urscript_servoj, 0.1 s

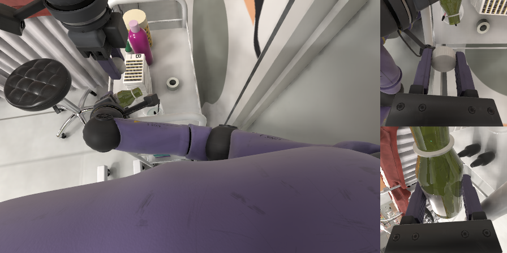R joints 34 -12 -73 87 -19 -84 144, 347 152 871, 74 15 -65, -60 -30 -74, 42. L joints 94 38 -78 112 93 -101 153, 335 91 1018, 0 0 -100, 98 -18 0, 28. Torso joints 368. Camera 98 -8 1264, 35 -6 -93, -17 -99 0
servoj([0.5959, -0.2009, -1.2817, 1.5205, -0.3297, -1.4657, 2.5106]) # right
rq_move(97) # right
servoj([1.6402, 0.6628, -1.3545, 1.9482, 1.6318, -1.7688, 2.6772]) # left
rq_move(148) # left
set_torso([0.368])

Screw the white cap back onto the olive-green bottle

servoj([0.6237, -0.2445, -1.3065, 1.4631, -0.3507, -1.5458, 2.4453]) # right
rq_move(134) # right
servoj([1.6403, 0.6618, -1.3544, 1.9480, 1.6319, -1.7687, 2.6779]) # left
rq_move(255) # left
